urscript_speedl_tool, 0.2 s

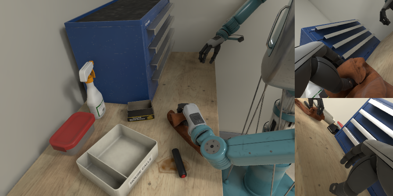R 275 451 943, -33 92 -21, -78 -39 -49, 51, tips 15 14 124, 21 79 125, 4 79 125. L 88 468 537, -27 65 71, 16 76 -63, 12, tips 15 -29 125, 21 -56 126, 4 -56 126. Base. Camera 512, -5 57 82, 100 9 0

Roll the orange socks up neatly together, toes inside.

speedl(in_tool([0.000, 0.000, 0.000, 0.00, 0.00, 0.00]), a=5) # right
rq_move(121) # right
set_thumb([0.000, 0.000, 0.000]) # right
set_index([0.000, 0.000, 0.000]) # right
set_middle([0.000, 0.000, 0.000]) # right
speedl(in_tool([0.004, 0.001, -0.002, 0.33, -0.01, -0.07]), a=5) # left
rq_move(255) # left
set_thumb([0.000, 0.000, 0.000]) # left
set_index([0.000, 0.000, 0.000]) # left
set_middle([0.000, 0.000, 0.000]) # left
set_base([0.000, 0.000, 0.00])
